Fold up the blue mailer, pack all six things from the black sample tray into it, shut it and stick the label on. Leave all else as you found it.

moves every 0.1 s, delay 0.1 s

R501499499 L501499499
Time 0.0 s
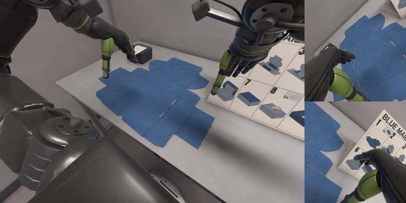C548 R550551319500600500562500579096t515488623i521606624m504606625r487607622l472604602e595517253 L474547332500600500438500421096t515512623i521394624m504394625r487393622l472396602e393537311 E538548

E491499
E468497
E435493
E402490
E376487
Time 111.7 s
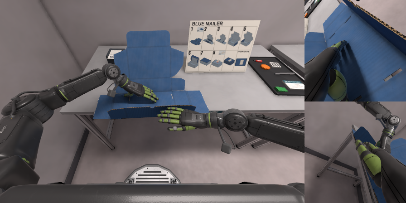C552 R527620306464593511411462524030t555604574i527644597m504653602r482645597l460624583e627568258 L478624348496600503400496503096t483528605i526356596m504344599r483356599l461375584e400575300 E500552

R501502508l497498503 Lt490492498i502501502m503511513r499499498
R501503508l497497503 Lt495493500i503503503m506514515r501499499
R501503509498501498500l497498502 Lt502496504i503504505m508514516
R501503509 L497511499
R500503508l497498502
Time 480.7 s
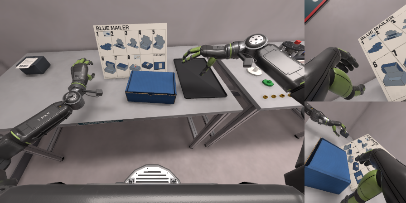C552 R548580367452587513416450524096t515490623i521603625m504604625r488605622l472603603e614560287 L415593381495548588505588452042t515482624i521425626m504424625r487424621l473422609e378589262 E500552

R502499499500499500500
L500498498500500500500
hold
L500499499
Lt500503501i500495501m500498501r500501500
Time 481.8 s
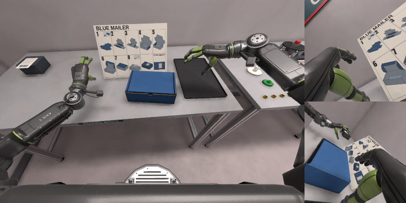C552 R550580367451587512416450521096t515490623i521603625m504604625r488605622l472603603e613560288 L415594381494547588503588453096t515509624i523398625m506398626r490460578l478461581e379590262 E500552

Lr500500498l501500495
Lr500500498l501500498
Lr500500498 B500504500
Lr500500498l500500498 B500511500
Lr500500498 B500520500
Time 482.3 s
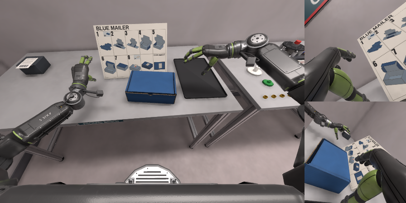C552 R550580367451586512416450521096t515490623i521603625m504604625r488605622l472603603e613560288 L414594381494547588503588453096t515512623i524394624m506394626r490460568l479462562e378590262 E500552

B499528500
Ll500499499 B499535500
R498498499 B499542500
B499548500
B499553500
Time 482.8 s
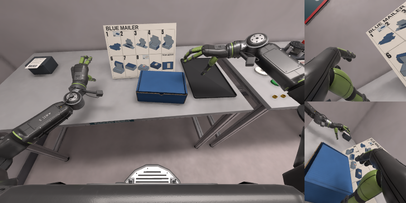C552 R549580367451587512416450521096t515490623i521603625m504604625r488605622l472603603e613560288 L414594381494547588503588453096t515512623i524394624m506394626r490460567l479461560e378590262 E500552

B499557500
B499562501
B499565501
B499566500
B499567500
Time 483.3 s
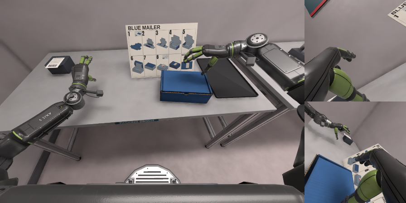C552 R550580367451587512416450521096t515490623i521603625m504604625r488605622l472603603e613560288 L415594381494547588503588453096t515512623i524394624m506394626r490460567l479461560e379590262 E500552

B499566500
B499565500
B499563500
B499560500
B499556500
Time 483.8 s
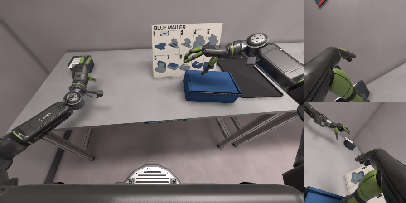C552 R550580367452587512416450521096t515490623i521603625m504604625r488605622l472603603e610560288 L415594381494547588503588453096t515512623i524394624m506394626r490460567l479461560e376590262 E500552

B499550500
B499545500
B499539500
B500532501
B500524501
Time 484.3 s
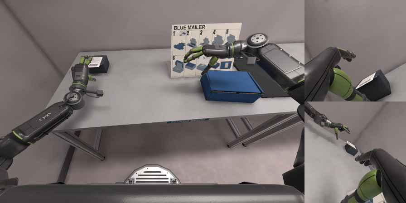C552 R550580367452587512416450521096t515490623i521603625m504604625r488605622l472603603e613560288 L415594381494547588503588453096t515512623i524394624m506394626r490460567l479461560e378590262 E500552

B500516500
B500508499
hold
hold
hold
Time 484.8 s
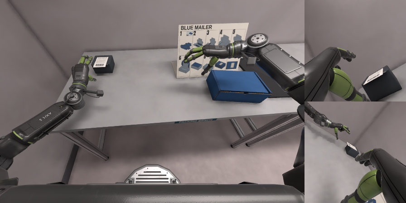C552 R550580367452587512416450521096t515490623i521603625m504604625r488605622l472603603e614560288 L415594381494547588503588453096t515512623i524394624m506394626r490460567l479461560e379590262 E500552

hold
Lt500497501i500501501m500501500
L500501501t500483501i500512501m500512499
L501502503t500484501i500513501
R501499499 L501505506t500488500i500513500m500511500
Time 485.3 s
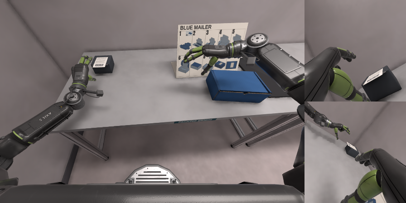C552 R550580367451587512416450521096t515490623i521603625m504604625r488605622l472603603e613560288 L415594382494547588503588453094t515507624i524398625m506397626r490460567l479461560e379590262 E500552

L500507510t500489500i500511500m500512500
L500508513t500486500i500512500m500512500
L499509514t500486500i500512500m500512500
L499509514t500489500i500512500m500512500
L500507513t500491500i500511500m500512500
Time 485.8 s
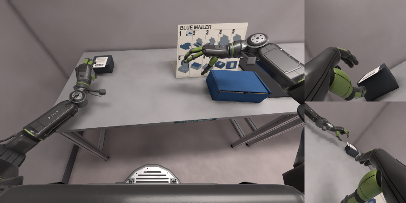C552 R550580367451587512416450521096t515490623i521603625m504604625r488605622l472603603e613560288 L415599388494547588503588453051t515484625i524419625m506417625r490460567l479461560e383594266 E500552

L500505514t500498500i500505500m500507500
L499504515t500498500i500504500m500505500
L499503516t500498500m500501500r500499499l500500499
L499502516t501491498i499505499m500504499r500499498l500500498e510501514
L499501515t500497499i500502499m500502499r500500499l500500499
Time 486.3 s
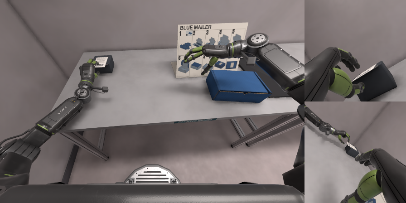C552 R550580367451587512416450521096t515490623i521603625m504604625r488605622l472603603e613560288 L414603396494547588503588453033t515477625i524430626m506429625r490460566l479461560e389597272 E500552

L499500513t500501500i500499500m500501500r500500501
L499500510r500500501l500500501
L499499507i500499501
hold
L500498500
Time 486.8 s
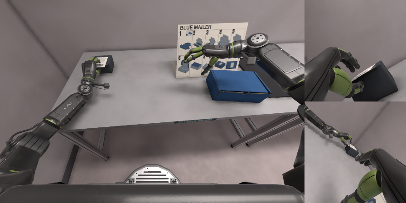C552 R550580367451587512416450521096t515490623i521603625m504604625r488605622l472603603e613560288 L414603403494547588503588453030t515475624i524430625m506431625r490460566l478461559e394598277 E500552

hold
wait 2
Lt500495500i500506499m500504500
hold
Li500506500m500505500
Lt500496500i500504500m500505500
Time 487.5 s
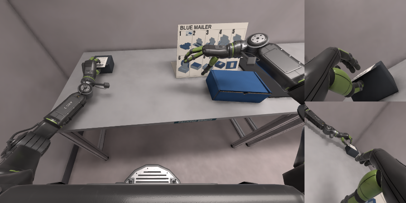C552 R550580367451587512416450521096t515490623i521603625m504604625r488605622l472603603e613560288 L414603404494547588503588453023t515472624i524435625m506434625r490460566l478461560e394598277 E500552

Li500504500
Lt500496500i500505500m500505500
Lt500496500i500504500m500505500
Lt500496500i500504500m500505500
Lt500496500i500505500m500505500
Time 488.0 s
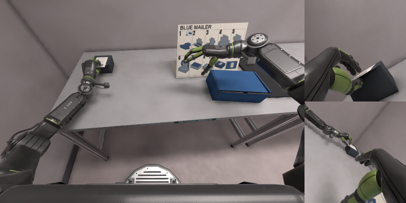C552 R550580367451587512416450521096t515490623i521603625m504604625r488605622l472603603e613560288 L414603404494547588503588453011t515467624i524442625m506441625r490460566l478461560e394598277 E500552

Lt500496500i500505500m500505500
Lt499496500i500505500m500505500
Lt499496500m500504500
L500499499t500497499m500501499
Lt501491497i499505498m500504498r500500498l501500498
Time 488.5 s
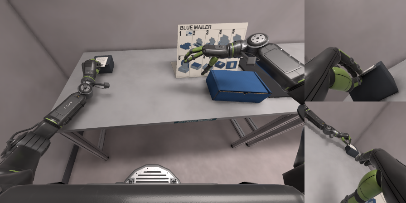C552 R550580367451587512416450521096t515490623i521603625m504604625r488605622l472603603e613560288 L414603404494547588503588453001t515463625i524447626m506447626r490460566l478461560e394598278 E500552

Lt502485494i498508496m499507496r500500497
Lt502484494m499508496l501500497
Lt502484494i497510496m499509496r500500497
L500499499r500500497l501500497
L500498499r500500497
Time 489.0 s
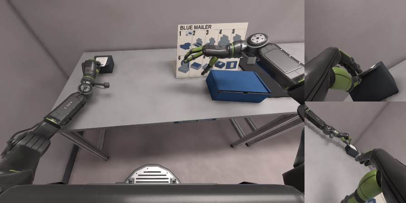C552 R550580367451587512416450521096t515490623i521603625m504604625r488605622l472603603e613560288 L414603404494547588503588453000t515460624i524448625m506447625r490460563l479461557e394598278 E500552

L500496499r500500497l500500498
L500494499r500500497l500500498
L500493499l500500498
L500493499
L500492499r500499498l500499499
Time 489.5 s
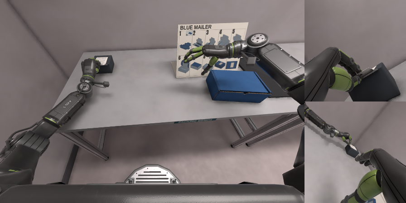C552 R550580367451587512416450521096t515490623i521603625m504604625r488605622l472603603e613560288 L414601404494547588503588453000t515460624i524449625m506449625r490460559l479461553e393597278 E500552

L500492499
L500493499
L500492499r499499499l500499499
L499492500
L499492500
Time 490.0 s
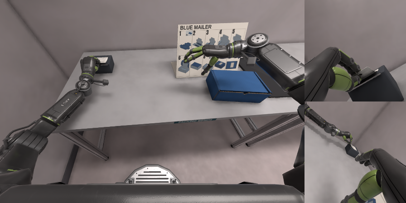C552 R550580367451587512416450521096t515490623i521603625m504604625r488605622l472603603e613560288 L414598404494547588503588453000t515459624i524449625m506449625r490459557l479459552e392595278 E500552

L500493501r500498499l500499499
L500494501
L500494501
L500493501
L500492501
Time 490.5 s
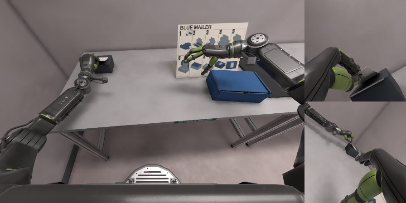C552 R550580367451587512416450521096t515490623i521603625m504604625r488605622l472603603e613560288 L414595405494547588503588453000t515459624i524449625m506449625r490457556l478458550e392594279 E500552

L500493501
L500493501
L500493501
L499493501
L499493501
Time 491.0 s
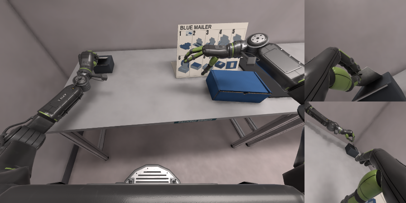C552 R550580367451587512416450521096t515490623i521603625m504604625r488605622l472603603e613560288 L414592406494547588503588453000t515459624i524449625m506449625r490457556l478458550e392592281 E500552

L500494501
L500494501
L500494501
L500493502
L500493502
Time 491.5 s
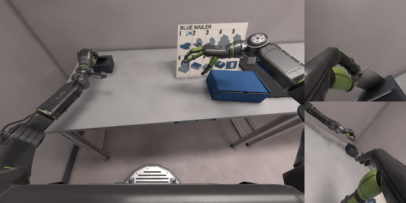C552 R550580367451587512416450521096t515490623i521603625m504604625r488605622l472603603e613560288 L414589408494547588503588453000t515459624i524449625m506449625r490457556l478458550e391591282 E500552

L500494502
L500494501
L501494501
hold
hold
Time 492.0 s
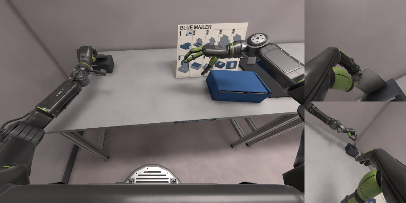C552 R550580367451587512416450521096t515490623i521603625m504604625r488605622l472603603e613560288 L414586409494547588503588453000t515459624i524449625m506449625r490457556l478458550e392589283 E500552

hold
hold
hold
L500494498e497494501
L500488496
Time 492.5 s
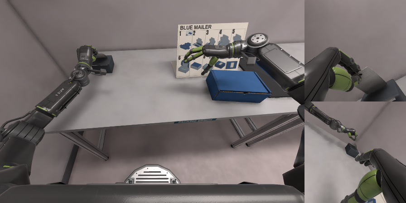C552 R550580367451587512416450521096t515490623i521603625m504604625r488605622l472603603e613560288 L414586409494547588503588453000t515459624i524449625m506449625r490457556l478458550e392589283 E500552

L500483492t502487495m499508495
L502482487
L505484480
L508489475
L512493473
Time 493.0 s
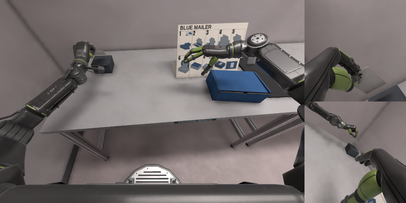C552 R550580367451587512416450521096t515490623i521603625m504604625r488605622l472603603e613560288 L415578402494547588503588453000t515459624i524449625m506449625r490457556l478458550e385584279 E500552

L515494474
L517495477500501500500e493496492
L519497479
L521497481500501500500
L523498482500502500500
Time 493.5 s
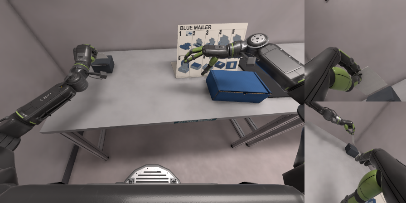C552 R550580367451587512416450521096t515490623i521603625m504604625r488605622l472603603e613560288 L423577391494547588503588453000t515459624i524449625m506449625r490457556l478458550e381583275 E500552

L524499484
L526499486500501500500
L527499488500502500500e506504507
L527499488
L527498487500501500500
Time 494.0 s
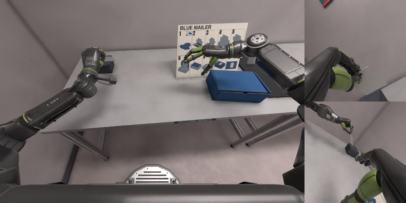C552 R550580367451587512416450521096t515490623i521603625m504604625r488605622l472603603e613560288 L437576383497547588502588453000t515459624i524449625m506449625r490457556l478458550e383585276 E500552

L526500487500501500500
L526500489
L525499490500501500500
L525497489500502500500e511505509
L525497487
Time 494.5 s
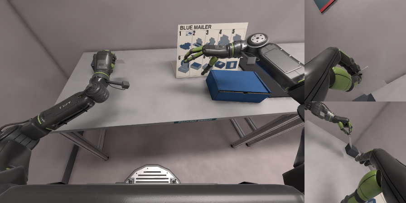C552 R550580367451587512416450521096t515490623i521603625m504604625r488605622l472603603e613560288 L451576377498547588501588453000t515459624i524449625m506449625r490457556l478458550e389590280 E500552

L526498487500501500500
L527500488500502500500
L526499489e516507510
L525499489500501500500
L525498488500501500500
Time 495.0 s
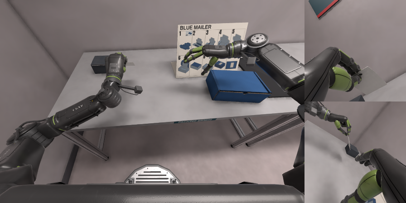C552 R550580367451587512416450521096t515490623i521603625m504604625r488605622l472603603e613560288 L466576371501547588499588453000t515459624i524449625m506449625r490457556l478458550e397594285 E500552

L526499488500501500500
L526499489500501500500e519506509
L526500490500502500500
L526500490
L525500490500501500500
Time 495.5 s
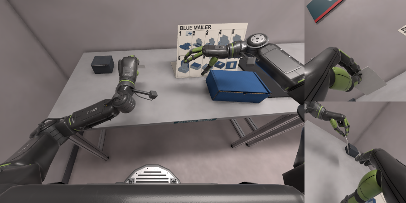C552 R550580367451587512416450521096t515490623i521603625m504604625r488605622l472603603e613560288 L481576365503547588498588453000t515459624i524449625m506449625r490457556l478458550e408598290 E500552

L526499491e522505509
L526499492500501500500
L525498492500502500500
L522498493
L517498494
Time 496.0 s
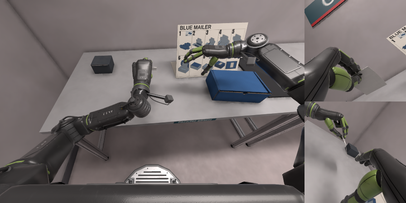C552 R550580367451587512416450521096t515490623i521603625m504604625r488605622l472603603e613560288 L495576361505547588497588453000t515459624i524449625m506449625r490457556l478458550e420602294 E500552

L512498495
L506499497
hold
hold
L499499499
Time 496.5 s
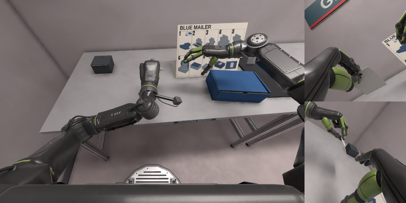C552 R550580367451587512416450521096t515490623i521603625m504604625r488605622l472603603e613560288 L501576359505547588497588453000t515459624i524449625m506449625r490457556l478458550e426603295 E500552

hold
B500496500
B500490500
Li497510496m500507496 B500483500
B500476500
B501469499
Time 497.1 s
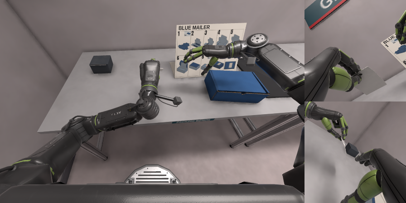C552 R550580367452587512416450521096t515490623i521603625m504604625r488605622l472603603e614560288 L502576359505547588497588453000t515460624i523449625m506449625r490457556l478458550e427603295 E500552

B501463499
B501457500
B501452500
B501448499
B500444499
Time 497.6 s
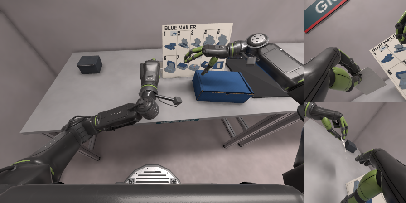C552 R550580367452587512416450521096t515490623i521603625m504604625r488605622l472603603e614560288 L502576359505547588497588453000t515460624i523449625m507449625r490457556l478458550e427603295 E500552

B500441500
B501439500
B501438499
L499499500 B501437499
B501437499
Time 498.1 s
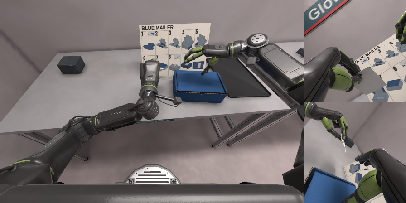C552 R550580367451587512416450521096t515490623i521603625m504604625r488605622l472603603e613560288 L501576359505547588497588453000t515460624i523449625m507449625r490457556l478458550e426603295 E500552

B501438499
B501441499
B501443500
B501447500
B501451499
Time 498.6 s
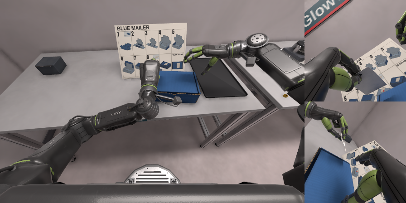C552 R549580367451586512416450521096t515490623i521603625m504604625r488605622l472603603e612560288 L501576359505547588497588453000t515460624i523449625m507449625r490457556l478458550e426603295 E500552

B501456499
B500461500
B500467500
B500473500
B501480500
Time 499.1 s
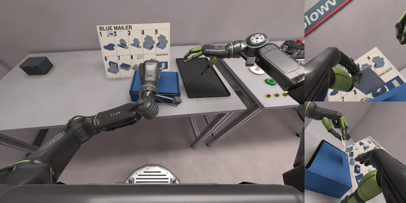C552 R549580367451586512416450521096t515490623i521603625m504604625r488605622l472603603e612560288 L501576359505547588497588453000t515460624i523449625m507449625r490457556l478458550e425603295 E500552

B501487500
B500494500
hold
hold
hold
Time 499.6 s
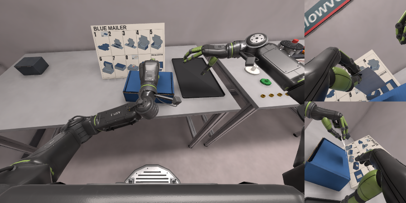C552 R549580367451587512416450521096t515490623i521603625m504604625r488605622l472603603e613560288 L501576359505547588497588453000t515460624i523449625m507449625r490457556l478458550e426603295 E500552

hold
R500499499
Rt510502501i501506498m500502500 L499499499
Rt542531499i502518492m500513499r499506498l499501499
Rt559562484i504531482m500527493r498516494l496506496
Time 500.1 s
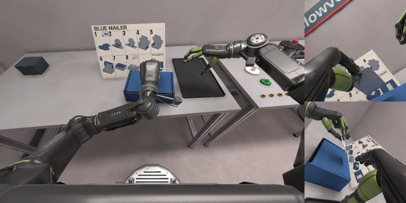C552 R549580367451586512416450521096t517490624i521604625m504605625r488605622l472603603e613560288 L501576359505547588497588453000t515460624i523449625m507449625r490457556l478458550e426603295 E500552

Rt546586463i505533475m501536485r496531483l492514489
Rt502586453i504524479m501529484r496530481l490519484
Ri502511489m501517488r497518487l491516485
Rt478528483i501504495m500509492r498509492l495509490
Rt489508496i500501498m500506495r499505495
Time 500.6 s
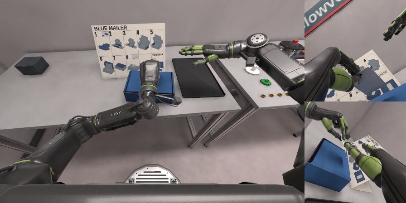C552 R549580367451587512416450521032t563598578i526643598m505647608r483640602l461620589e613560288 L501576359505547588497588453000t515460624i523449625m507449625r490457556l478458550e426603295 E500552

R499499499t495503499l499502497 Li498508496
R499501500i500501499m500503497l499502497 L499500500
R498503500500499499500i500501499r500501499 L499502501
R496504501 L499504502
R495505501500498498500t500501499i501502497 L498505502
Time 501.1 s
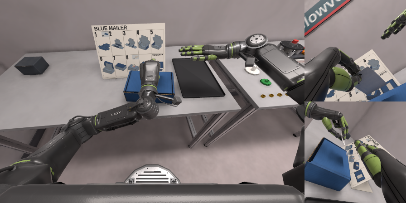C552 R549581367452587512416450520029t556603575i526642600m505653602r482645598l461620588e612561289 L501577360505547588497588453000t515459624i523449625m507449625r490457556l478458550e426603294 E500552

R495507501500498498500i500501498 L497506503
R496508501500498498500t501500499 L497507503
R495508501500498498500t498501500i500500499 L499507502
R494507501500498498500t499500500i500501499 L500507501501499500500
R495507501499498498500i500501499 L499507500
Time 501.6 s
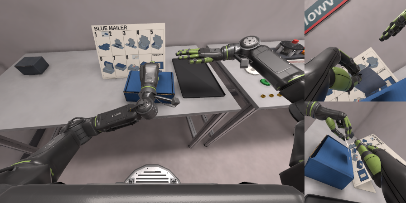C552 R547585368454588510414453518028t556604574i526640602m505653602r482645597l460620588e610562291 L501581361505547588497588453000t515459624i523449625m507449625r490457556l478458550e425604293 E500552

R496507500499498498500i501504495 L499508499
R495508500500498498500t501500500 L499508499
R495508501500498498500 L499508499
R495507502500498497500 L499507497
R495507503500498497500 L498506494
